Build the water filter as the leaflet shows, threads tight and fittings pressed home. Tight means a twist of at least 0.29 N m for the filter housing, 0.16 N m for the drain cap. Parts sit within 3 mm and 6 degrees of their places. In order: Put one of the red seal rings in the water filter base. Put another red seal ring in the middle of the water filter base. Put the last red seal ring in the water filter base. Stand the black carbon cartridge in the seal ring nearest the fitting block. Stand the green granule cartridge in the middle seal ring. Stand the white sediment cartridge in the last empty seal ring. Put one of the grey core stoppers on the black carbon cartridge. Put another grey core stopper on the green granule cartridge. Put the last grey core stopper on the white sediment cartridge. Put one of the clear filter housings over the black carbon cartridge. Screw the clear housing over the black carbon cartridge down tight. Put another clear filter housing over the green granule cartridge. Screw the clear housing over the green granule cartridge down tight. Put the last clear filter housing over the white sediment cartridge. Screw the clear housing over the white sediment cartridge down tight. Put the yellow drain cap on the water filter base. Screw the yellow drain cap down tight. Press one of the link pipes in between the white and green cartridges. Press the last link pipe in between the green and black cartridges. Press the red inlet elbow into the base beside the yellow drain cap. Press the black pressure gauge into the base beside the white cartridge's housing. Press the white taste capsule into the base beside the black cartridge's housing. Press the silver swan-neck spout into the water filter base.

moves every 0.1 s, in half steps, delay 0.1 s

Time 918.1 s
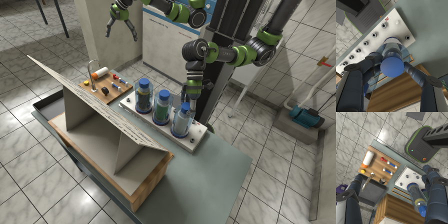C549 R452610473500600500600500501126t500425645i512574646m488574646e548582496 L537630372500600500516500401040t500530645i512474646m488473647e613584422

L501498501500554500500
L501498501499564501500
L501498501499566501500
L500498503499560501500
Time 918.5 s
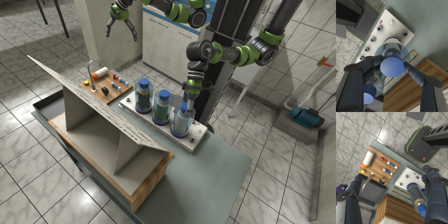C549 R452610473500600500600500501126t500425645i512574646m488574646e548582496 L537630372500600501489501401040t500530645i512474646m488473647e617584423

L499498501499550501500
L497498503499534501500
hold
hold
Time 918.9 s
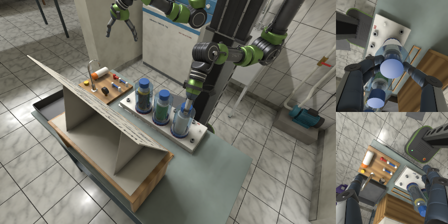C549 R452610472500600500600500501126t500425645i512574646m488574646e548582496 L538630371500600500467500406039t500530645i512475646m488473647e621584425

Lt500481495i500513496m500517495
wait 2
Lt500490498i500507498m500509498
Lt500499500i500500501m500500501
Lt500501500i500498500m500499500
Lt500502500i500498500m500497500
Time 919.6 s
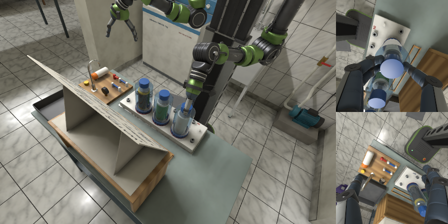C549 R452610473500600500600500501126t500425645i512574646m488574646e548582496 L538630371500600500465500406041t500531645i512474647m488472647e621584426

Lt500503499i500497499m500497499
Lt500508500i500491500m500491500
Lt500514500i500482499m500486499
Lt500510501i500485500m500488500
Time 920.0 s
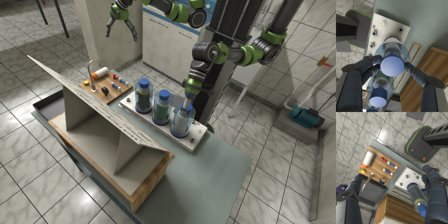C549 R452610473500600500600500501126t500425645i512574646m488574646e548582496 L537630372499600500463500407050t500535645i512469646m488468647e621584426

Li500492500
Lt500501500
Lm500499500
hold
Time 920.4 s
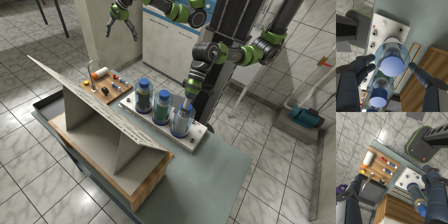C549 R452610473500600500600500501126t500425645i512574646m488574646e548582496 L537630372499600500463500407072t500545645i512456647m488456647e621584426

hold
R494500500500504500500t500502500i500499500m500499500 L501490501t500501500m500499500
R484502499500510500500t500505500i500495500m500495500 L501480501t500503500i500498500m500497500
R466506496500522500500t500502501i500498501m500498501 L501462501
R447510493501532499500t500505502i500495502m500495502 L501448501t500504500i500496500m500496500
R433512491501540499500t500505500i500495500m500495500 L503434500i500496500
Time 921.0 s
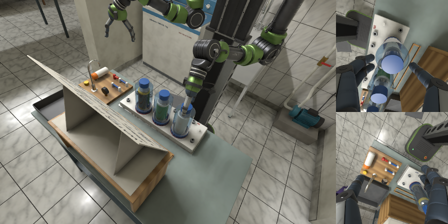C549 R449611472500600500600500494126t500428646i512571647m488571647e546582495 L537626372499600500463500407076t500548645i512454647m488454647e621584425

R426514490501544499500t500508499i500491499m500492499 L507432498t500504500i500496500m500496500
R423514490501546499500t500509499i500491499m500491499 L522438496500496500500t500504500i500496500m500496500
R423514490501546499500t500502500i500499500m500499500 L541450494501492499500t500504500i500496500m500496500
R423512490500546500500t500501500i500498500m500498500 L569468489501484499500t500504500i500495500m500495500
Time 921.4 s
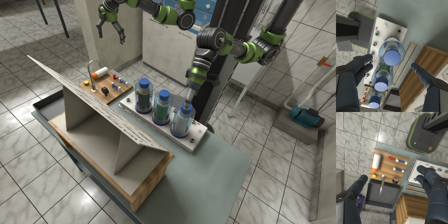C549 R437613471502600501596498471106t500438646i512561647m488561647e533584492 L539616371499600500464500407085t500552645i512450647m488449647e620584425

R423514490500546500500t500508500i500491500m500491500 L591486483500480500500t500504500i500496500
R423514490503546500500t500511500i500489500m500489500 L611498479500476500500t500505500i500495500m500495500
R423514490503546500500t500511500i500489500m500489500 L622506475500474500500t500504500i500496500
R423512490503546500500t500510500i500496500m500490500 L628510475499472499500t500505500i500494500m500494500
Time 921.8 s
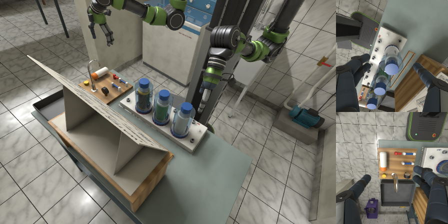C549 R425616469503600500585498448090t500446646i512553647m488553647e519583487 L552614368499600501474500403096t500557646i512444647m488444647e625583429

R422512491501548499500t500502500i500497500m500498500 L630514475499472499500t500504500
R422512491501548499500t500501500i500497500m500498500 L630514475499472499500t500506500i500494500m500494500
R420512490501548499500t500508500i500489500m500491500 L632512476499472499500
R422512491503546500500t500511500i500488500m500489500 L631512478499472499500t500506500i500495500m500495500
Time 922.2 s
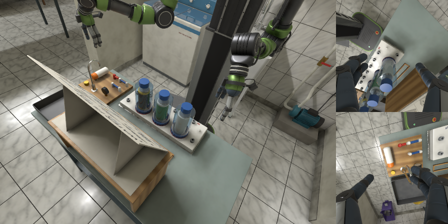C549 R412618467504600500569497428080t500451646i512548647m488547647e504581482 L572616364499600500489500401108t500563646i512438647m488438647e633581440

R422512491503546500500t500511500i500488500m500489500 L629514476499472499500i500496500m500495500
R422512491501546501500t500511500i500489500m500490500 L630514475499472499500t500505500i500495500m500494500
R422512491500546500500t500503499i500497499m500497499 L625514475499474499500t500504500i500495500
R423512490500544500500t500503500i500497500m500497500 L595508481499480499500t500505500i500495500m500496500
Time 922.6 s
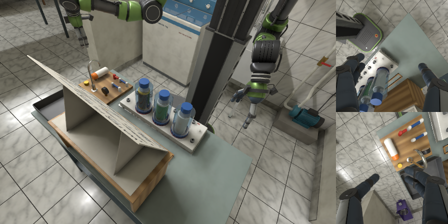C549 R400621466505600500549498413052t500465646i512534647m488534647e489575477 L592618360499600500504500400121t500569646i512432647m488431647e632578452

R430510491501542499500t500506500i500495500m500495500
R450506493501530499500t500505500i500495500 L527502494
Rt500506500i500495500m500495500
Ri500498500m500498500
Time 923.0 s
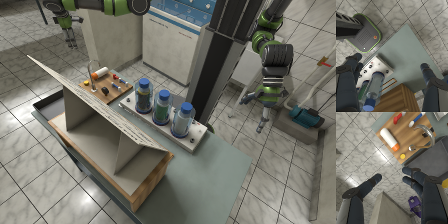C549 R389623464506600500530498405043t500469646i512530647m488530647e475566473 L601619358499600500511500401126t500573645i512428647m488428647e627577457

Rt500506498i500496499m500496499
Rt500502500i500499500m500498500
Rt500499500i500499500
Rt500498501
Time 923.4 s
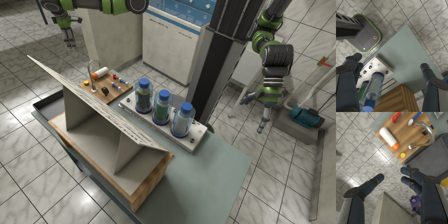C549 R388623464506600499528498404036t500474645i512527646m488527646e473564473 L602619358500600500511500401126t500573645i512428647m488428647e626577457

Rt500499500
L501500499
hold
hold
L503502500
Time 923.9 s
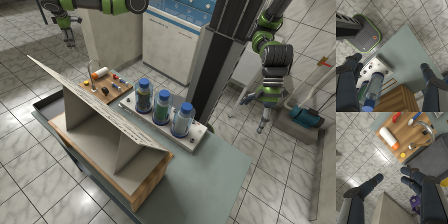C549 R388623464506600500528498404037t500473645i512527646m488527647e473564473 L601619358500600500511500401126t500573645i512428647m488428647e626577457

hold
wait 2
R501500501
R501508501e500510500 L503508500e498512496
R501520501e500524500 L504522501e498526496
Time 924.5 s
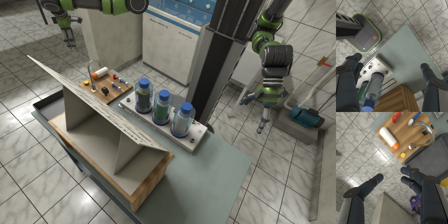C549 R388623464506600500528498404037t500473645i512527646m488527647e473564473 L601619358500600500511500401126t500573645i512428647m488428647e626577457

R503532500e500536500 L504534501e498538496
R503530500e500536500 L503532500e500536497
R503520500 L503522500
hold
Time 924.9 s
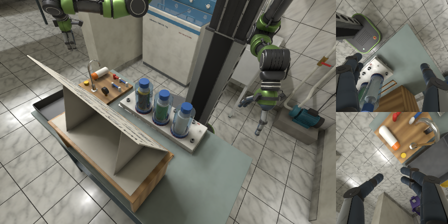C549 R388627464506600499528498404037t500473645i512527646m488527647e473569473 L601623358500600500511500401126t500573645i512428647m488428647e626581456

hold
hold
hold
hold
R503500500 L501502501
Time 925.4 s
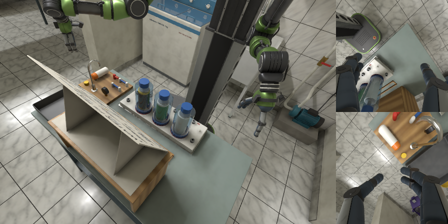C549 R388628464506600499528498404037t500473645i512527646m488527647e473570473 L601625358500600500511500401126t500573645i512428647m488428647e626583456

R503502500 L501504501
hold
hold
hold
L502500489t500501500i500499500m500499500
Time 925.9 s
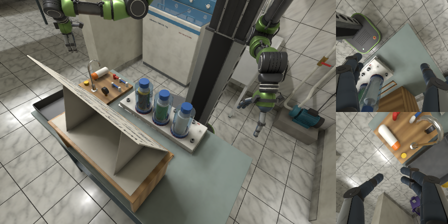C549 R388629464506600499528498404037t500473645i512527646m488527647e473570473 L601625358500600500511500401126t500573645i512428647m488428647e627583457

R501498501501502501500 L500500473500502500500
R499498499501504501500t500504499i500497499m500497499 L497500446500504500500
R497498497t500501500i500498500m500499500 L493502421500508500500
R496500496500506500500t500503500m500498500 L491502403500510500500
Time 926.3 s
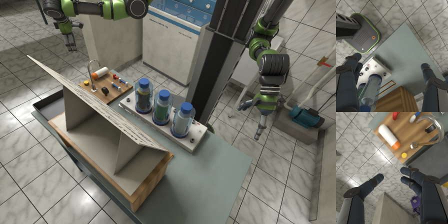C549 R388629464505600500527498404034t500474645i512526646m488525646e472570473 L601625353500600500510500400126t500575645i512427647m488427647e625584453

R496500496t500499501i500500501m500500501 L490502397500510500500
R497498497499506501500 L493500413
R499498499t500499500 L497498435500506500500
L501498463
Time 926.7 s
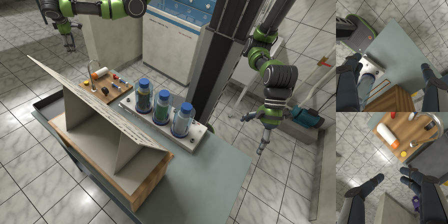C549 R387629463505600500525498403034t500474646i512525647m488525647e471568472 L599626338500600500505500400126t500575645i512427647m488427647e620588439

hold
hold
hold
hold
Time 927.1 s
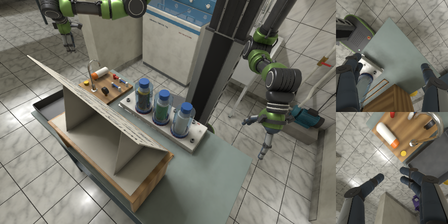C549 R387629463505600499524498403034t500474645i512525647m488525647e471568472 L599626335500600500504500400126t500575645i512427647m488427647e618589434

hold
R503506500e496510499 L501508501e500514497
R503520500e496526499 L501524501e500528497
R504540501e496542499 L501542501e499544499
R503556503e496548499 L501560501e500552500
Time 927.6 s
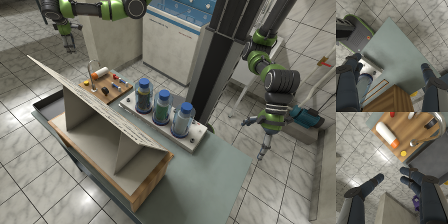C549 R387631463505600499524498403034t500474645i512525647m488525647e471570472 L599628335500600500504500400126t500575645i512427647m488427647e618590434

R501562501e496552499 L503564500e500554500
R501562501500500500500e496552499 L503564500e500556500
R503556500e497554497 L503558500e499556499
R504554501e499554499 L503556500e499556499
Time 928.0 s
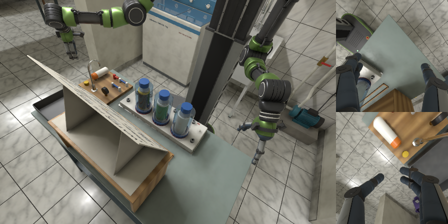C549 R387641463505600499524498403034t500474645i512525647m488525647e470578472 L599638335500600500504500400126t500575645i512427647m488427647e618598434

R504554501e499554499 L503554503e499556499
R504552501e499554499 L503552503e499556499
R503546500e499554499 L501546501e500556497
R503532500e499548499 L503534500e500550494
